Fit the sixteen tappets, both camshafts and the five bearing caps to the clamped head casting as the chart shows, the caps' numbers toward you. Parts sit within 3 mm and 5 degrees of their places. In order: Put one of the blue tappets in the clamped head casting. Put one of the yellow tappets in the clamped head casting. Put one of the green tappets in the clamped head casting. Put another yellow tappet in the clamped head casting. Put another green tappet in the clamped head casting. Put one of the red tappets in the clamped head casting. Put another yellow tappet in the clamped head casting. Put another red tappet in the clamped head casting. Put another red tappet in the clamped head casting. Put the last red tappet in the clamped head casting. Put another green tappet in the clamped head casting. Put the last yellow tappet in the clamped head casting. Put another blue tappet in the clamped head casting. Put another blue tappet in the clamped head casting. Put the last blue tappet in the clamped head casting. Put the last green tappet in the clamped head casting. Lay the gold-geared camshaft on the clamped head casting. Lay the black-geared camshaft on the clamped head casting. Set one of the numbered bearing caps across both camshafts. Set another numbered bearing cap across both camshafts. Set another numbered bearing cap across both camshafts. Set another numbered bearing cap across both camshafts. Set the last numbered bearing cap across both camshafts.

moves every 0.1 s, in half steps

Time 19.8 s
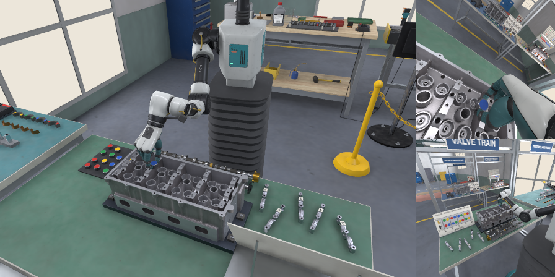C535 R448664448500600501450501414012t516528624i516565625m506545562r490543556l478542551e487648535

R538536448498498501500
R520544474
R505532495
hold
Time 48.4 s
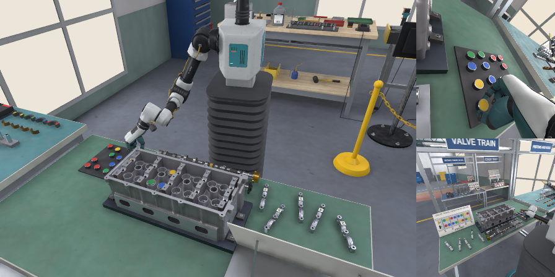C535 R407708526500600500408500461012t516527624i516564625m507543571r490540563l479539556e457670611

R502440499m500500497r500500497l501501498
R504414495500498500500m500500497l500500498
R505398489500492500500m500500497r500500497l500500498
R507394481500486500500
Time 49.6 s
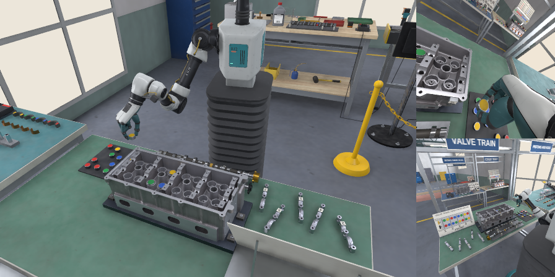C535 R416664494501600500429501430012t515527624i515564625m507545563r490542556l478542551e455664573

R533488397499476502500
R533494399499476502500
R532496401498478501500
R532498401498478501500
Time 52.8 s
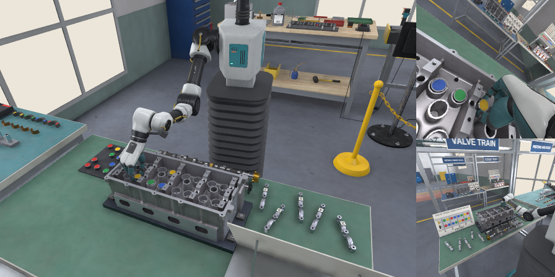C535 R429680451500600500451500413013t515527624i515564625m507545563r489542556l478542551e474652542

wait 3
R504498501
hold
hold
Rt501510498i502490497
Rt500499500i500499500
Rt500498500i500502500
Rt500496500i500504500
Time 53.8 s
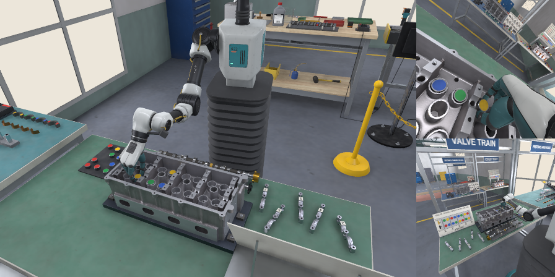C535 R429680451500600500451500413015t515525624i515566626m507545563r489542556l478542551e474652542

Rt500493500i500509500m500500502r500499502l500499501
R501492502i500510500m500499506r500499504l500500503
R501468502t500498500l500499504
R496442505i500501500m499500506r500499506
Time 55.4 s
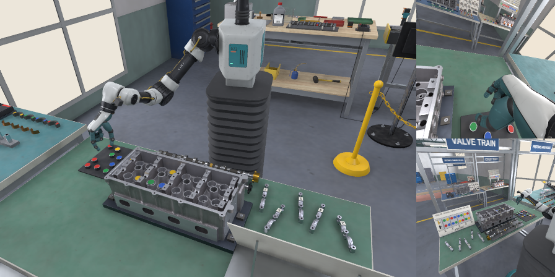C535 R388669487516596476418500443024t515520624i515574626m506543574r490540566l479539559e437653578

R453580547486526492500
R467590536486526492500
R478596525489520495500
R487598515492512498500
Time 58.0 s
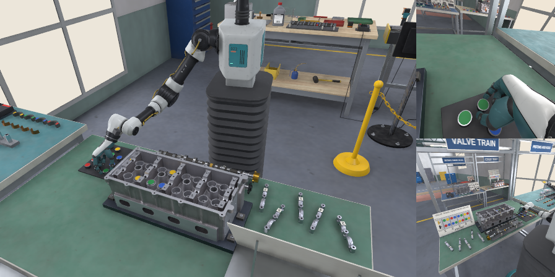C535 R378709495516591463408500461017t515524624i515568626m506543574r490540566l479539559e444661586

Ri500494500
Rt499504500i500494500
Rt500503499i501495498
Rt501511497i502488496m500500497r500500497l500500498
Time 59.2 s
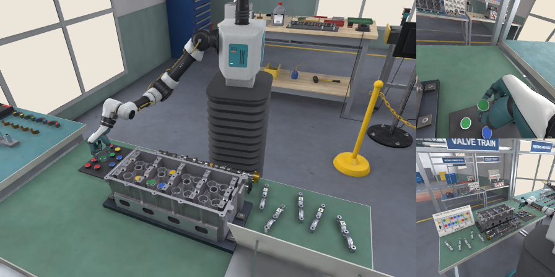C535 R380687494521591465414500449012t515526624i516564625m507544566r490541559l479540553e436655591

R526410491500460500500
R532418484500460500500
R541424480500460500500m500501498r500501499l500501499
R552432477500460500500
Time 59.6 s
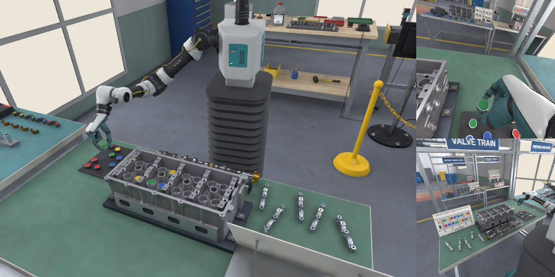C535 R387672491529591472432500427013t515526624i516564625m507544564r490542557l478541551e429648591

R562442474500460500500
R569454470500458500500t502520494r500501499
R573468469500460500500
R576478466501460498500
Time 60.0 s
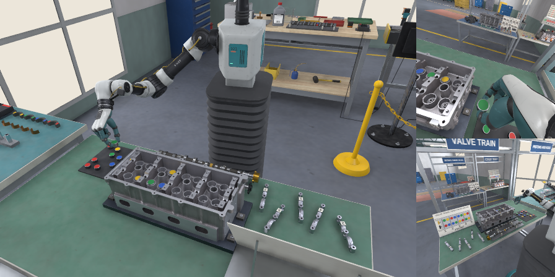C535 R401664485536592482456500410013t515527624i516564625m507545563r490543556l478541551e430647584

R578486466501460498500
R581492465500460500500
R580498467500460500500
R583498465500460500500
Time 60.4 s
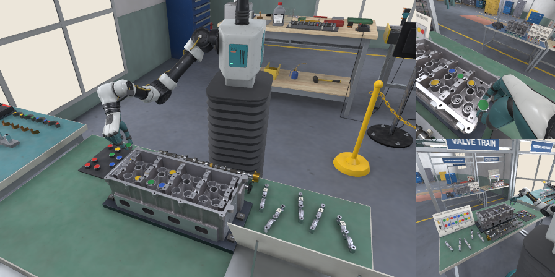C535 R418663477540591494484500401013t515527624i516564625m507545563r490543556l478541551e436649571

R585504464500464500500
R592516462500470500500
R580530467500480500500
R551544481
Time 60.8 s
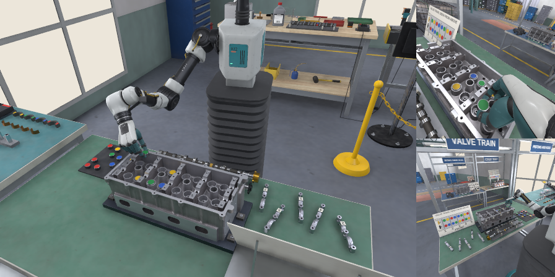C535 R434668470541591501503500400013t515527624i516564625m507545563r490543556l478541551e447652560

R521540493
R506522500t503519494
hold
hold
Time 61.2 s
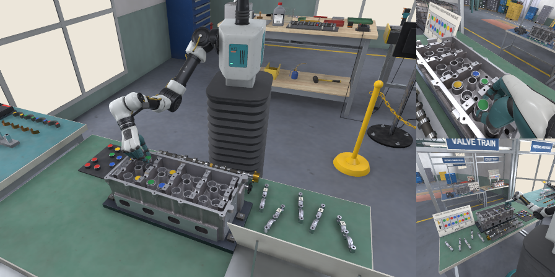C535 R436673469541591501502500400012t517527624i516564626m507545563r490543556l478541551e450654560

hold
hold
R503496503
R504502501
R502512499
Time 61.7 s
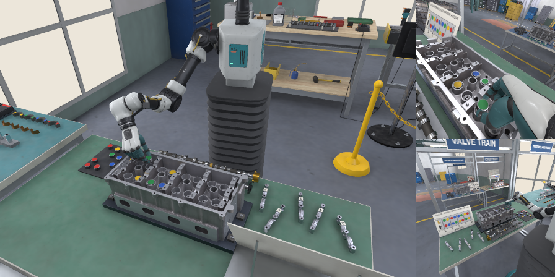C535 R436673469541591501502500400012t517527624i516564626m507545563r490543556l478541551e450654560

R502520499
R502520501
R502518501
R502514501
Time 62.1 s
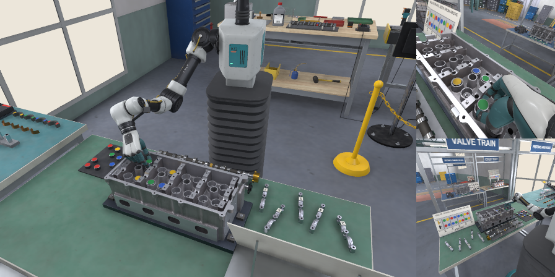C535 R436679469541591501502500400012t517527624i516564626m507545563r490543556l478541551e451655560

R504510501
R504508501
R502504501
hold
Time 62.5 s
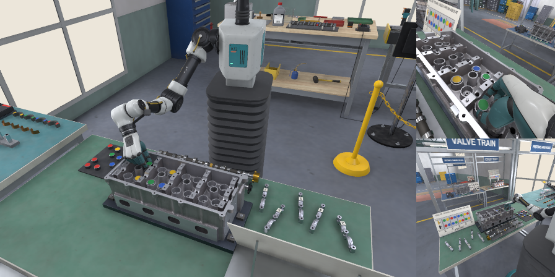C535 R436680469541591501502500400012t517527624i516564626m507545563r490543556l478541551e452656560

hold
hold
Rt500510498i501490497
Rt500501500i500500501
Rt500498500i500502500
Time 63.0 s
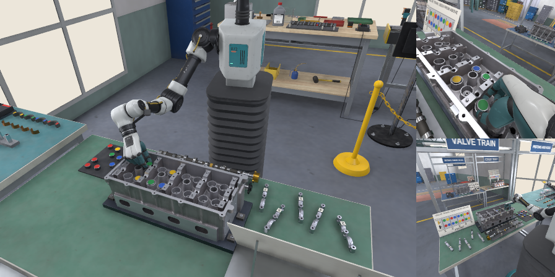C535 R436681469541591501502500400014t517525624i516564626m507545563r490543556l478541551e452656560

Rt500497500i500505500
hold
R503492503
R501466502t500501500
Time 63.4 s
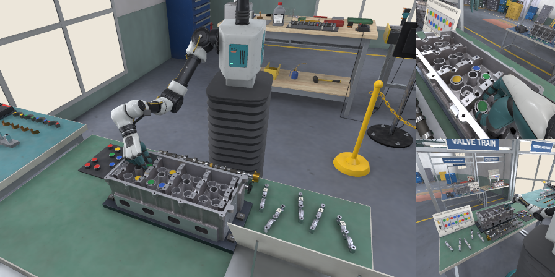C535 R436681469541591501502501400019t517523624i516569626m507545563r490543556l478541551e452656560

R496436505i500502500m500499503r500499502l500499502
R471422521499506502500t499501500m500499507r500499504l500499503
R443430538499514504500m500498507r500497505l501497504
R423448551500526508500t499499500m500500506r500499506l501499505
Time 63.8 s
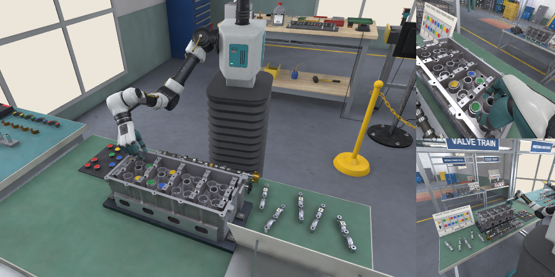C535 R430668473539592499498500400018t516524624i516571626m507543569r490541560l478540554e445652563

R418466556501532511500i499500500m500500504
R418482556502536513500m500501503r500501503l500500503
R418488554502538513500t499500500r500500502
R418492554504538514500r500500502l500500502
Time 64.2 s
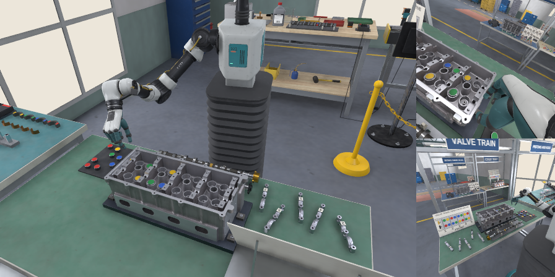C535 R411663484530595491473500404019t516523624i515571626m507544573r490541565l478539558e434650578

R418494554505536512500
R418498554505536512500
R418500554507538512500
R419504552507538512500
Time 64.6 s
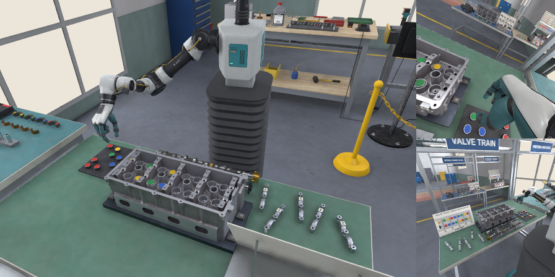C535 R393663495519598489448500415019t515523624i515571626m507544573r490541566l478539560e427645590

R419508550507536510500
R421518550509536511500
R422526548509538511500
R427540546509538511500
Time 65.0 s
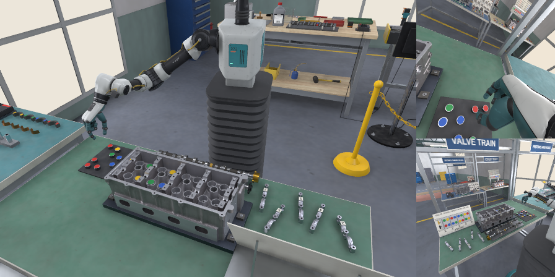C535 R376667506509599491427500432019t515523624i515571626m507544573r490541566l478539560e425642596

R432552543510538509500
R442568536512536508500
R453580528512534508500
R467594520509528507500
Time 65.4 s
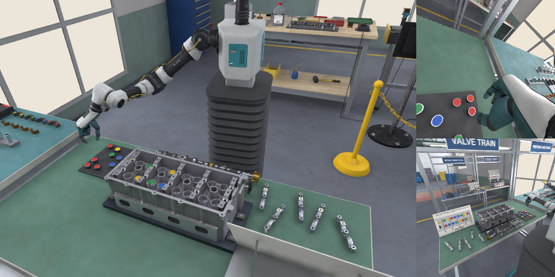C535 R362681514502600497412501453019t515523624i515571626m507544573r490541566l478539560e429648592

R480602513505518504500
R491590508503508503500
R499572504
R504538501
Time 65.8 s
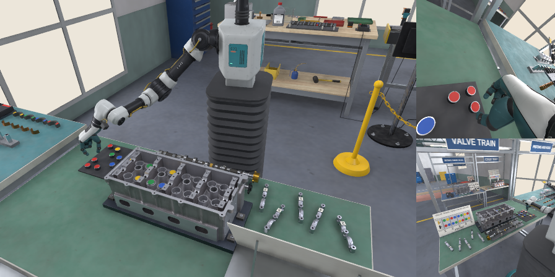C535 R358700516500600500408500461019t515523624i515571626m507544573r490541566l478539560e435653587

hold
hold
hold
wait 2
R502496499
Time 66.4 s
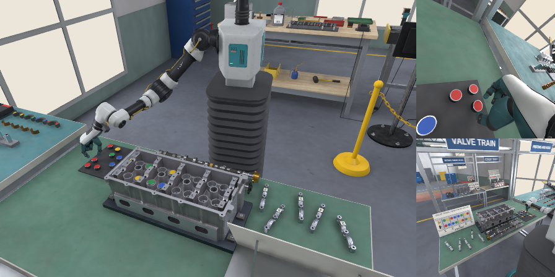C535 R359702516500600500408500461019t515523624i515571626m507544573r490541566l478539560e436654586

hold
R502494501
hold
hold
hold
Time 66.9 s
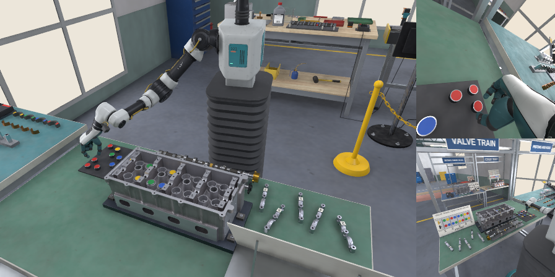C535 R359702516500600500408500461019t515523624i515571626m507544573r490541566l478539560e436654586

R500510500t500497500i500503500
R499524498
R501530496t500497500
R502524499
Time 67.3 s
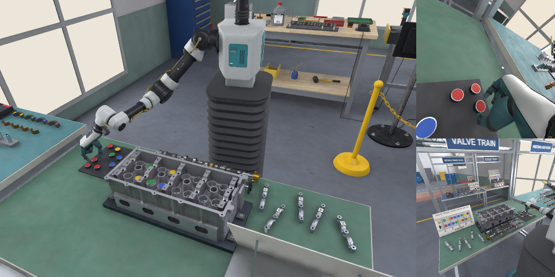C535 R358706515500600500408500460023t515521624i515574626m507544574r490541566l478539560e437655584

R504512501
hold
hold
hold
Rt500505500i500493499
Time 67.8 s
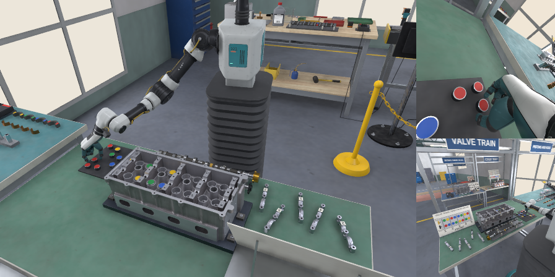C535 R358708515500600500408500461024t515520624i515574626m507544574r490541566l478539560e437655583

hold
R501496502t500505500i500494500
Rt500504500i500496500
Rt500504500i500496500
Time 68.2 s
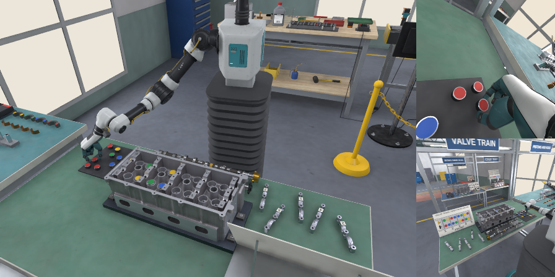C535 R358708515500600500408500460014t515526624i515567625m507544574r490541566l478539560e437655583

Rt500499500i500497500
R502496501t500506498i501493498r500500499l501500499
R502492501t501514497i502486496m500500497r500500497l501500497
R504466501t502520494i503482494
R504436501m500500497r500500497l501500497
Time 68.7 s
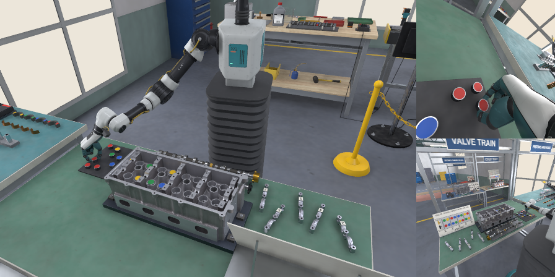C535 R358706515500600500408500461012t515527624i515564625m507544571r490541563l479539557e437655584

R507408498500496500500t502520494i503481494m500500497r500500497
R512394493500490500500m500500497l500500498
R519388485500482500500m500500497r500500497l500500498
R528390475501474498500
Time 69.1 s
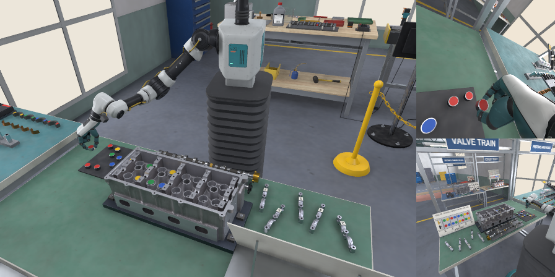C535 R360686513499600500411499454012t515527624i515564625m507544568r491540560l479539554e431650588

R542400462501470498500m500500497r500501497l500501498
R554410451500468500500
R565428439500468500500m500500497r499501498l500501498
R573444433500468500500
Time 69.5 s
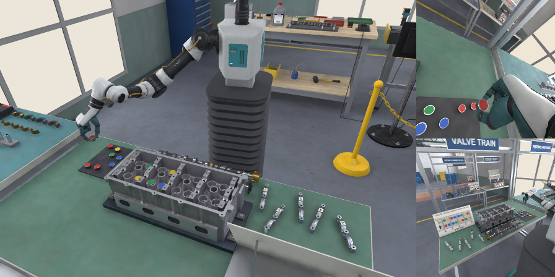C535 R370669503500600500423500436012t515527624i515564625m507544565r490541557l479540552e430647583

R577460426500470500500
R580472425500470500500m500501499r500501499l500501499
R582484424501468498500
R582490424500468500500
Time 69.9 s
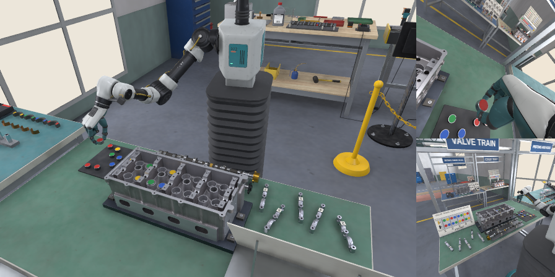C535 R386663487500600500439500420012t515527624i515564625m507545563r490542556l478541551e438649568

R582494424498470499500
R582496424498470499500
R582496424500470500500
R582500424500472500500
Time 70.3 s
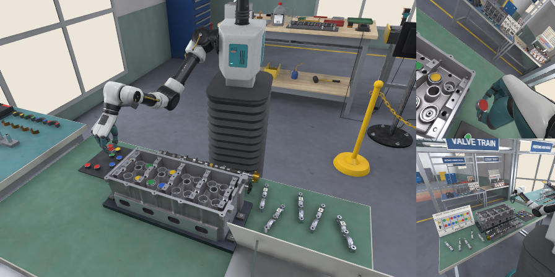C535 R403663471500600500459500409012t515527624i515564625m507545563r490542556l478542551e450649554

R581510427500480500500
R575522432498486499500
R552536455
R524544480
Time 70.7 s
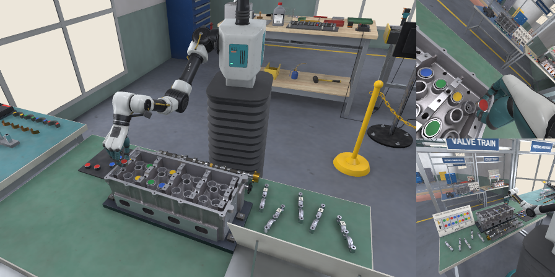C535 R417668457501600500469500405012t515527624i515564625m507545563r490542556l478542551e460648544

R507530496
R502508501
R504496501499500502500
hold
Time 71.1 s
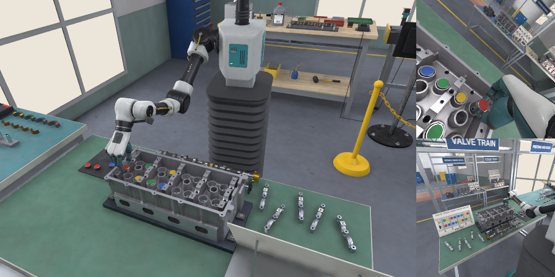C535 R417672456500600500469500405012t515527624i515564625m507545563r490542556l478542551e462649544

R504496501
R502502501
R500512500
R500520500
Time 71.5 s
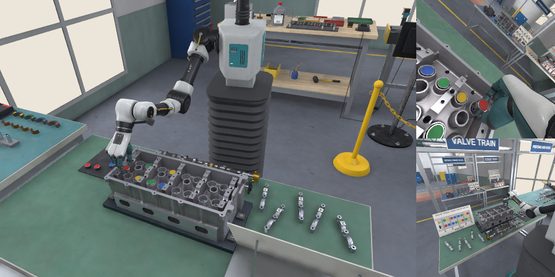C535 R418674456500600500469500405012t515527624i515564625m507545563r490542556l478542551e462649545

R502522501
R504518501
R504514501
R501510502
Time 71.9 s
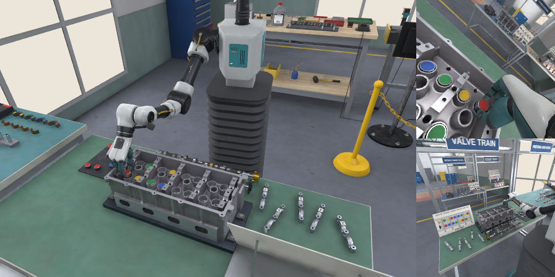C535 R418679456500600500469500405012t515527624i515564625m507545563r490542556l478542551e463650545

R501508502
R501504502
hold
hold
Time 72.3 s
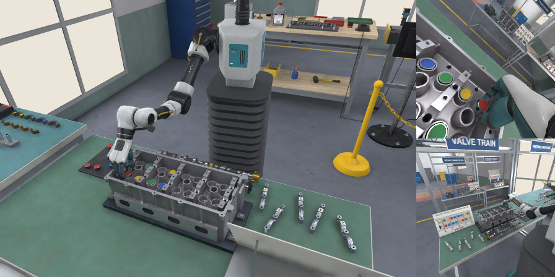C535 R417680456500600500469500405012t515527624i515564625m507545563r490542556l478542551e463651546

hold
Rt501510498i502490497
Rt500499500i500499500
Rt500498500i500502500
Rt500496500i500504500
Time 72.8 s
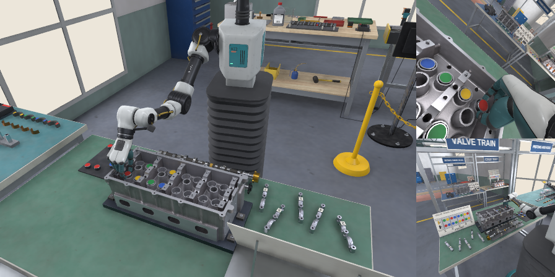C535 R417680456500600500469500405016t515525624i515566625m507545563r490542556l478542551e463651546

Rt500494500i500509500m500500502r500499502l500499501
R502492501m500499507r500497503l501497503
R501466502t500497500m499498507r500499506l501498505
R500438508i500501500m499499507r500499504
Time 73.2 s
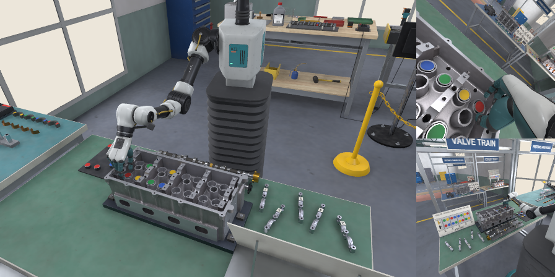C535 R417676456500600500469500405024t515520624i515574625m506543570r490540561l479539555e462650546

R488424534501506502500m499500505r500500503l500500502
R476430564501510502500r500500502l500500503
R463448587503518505500m500500502r500500502
R458468598504526507500r500500502l500500503
